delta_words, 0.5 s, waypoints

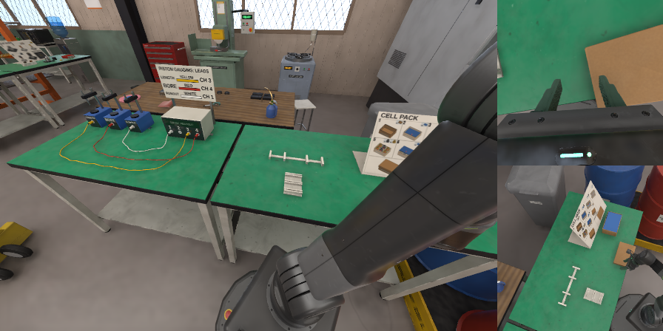R 445 524 330, -2 88 48, 92 20 -33, 59. Base. Camera 602, 0 68 73, 100 0 0

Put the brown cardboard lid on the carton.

R right 22 up 2 near 42 tipaway 19 cw 19 tipleft 23 close 17 B500500500
